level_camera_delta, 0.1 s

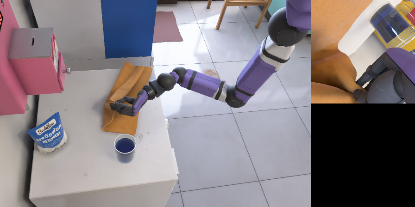R -83 893 608, -100 -1 0, -1 32 -95, 0, tips 16 40 121, 22 55 121, 3 50 124, -13 48 120, -27 49 106. Base. Camera 1009, 8 81 58, 100 -9 0

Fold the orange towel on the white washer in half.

R467495508492505501500t506537475i497474487m503485492r500501500l500500501 B500500500
